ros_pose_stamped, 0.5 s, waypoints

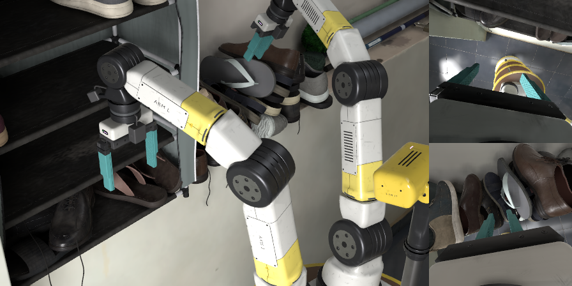R 599 -317 309, 42 13 -90, -3 -99 -16, 34. L 410 297 302, 0 0 -100, 0 -100 0, 110. Camera -590 1046 1189, 59 -59 -55, -71 -70 0
right_pose: {position: {x: 0.5986, y: -0.3166, z: 0.3091}, orientation: {x: -0.973, y: 0.030, z: -0.214, w: 0.076}}
right_gripper: {position: 0.0342}
left_pose: {position: {x: 0.4099, y: 0.2969, z: 0.3023}, orientation: {x: 1.000, y: 0.000, z: 0.000, w: 0.002}}
left_gripper: {position: 0.1100}

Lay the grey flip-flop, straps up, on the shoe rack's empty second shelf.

right_pose: {position: {x: 0.6550, y: -0.3484, z: 0.2959}, orientation: {x: -0.957, y: 0.043, z: -0.271, w: 0.092}}
left_pose: {position: {x: 0.3773, y: 0.3499, z: 0.3184}, orientation: {x: 1.000, y: 0.000, z: -0.001, w: 0.000}}
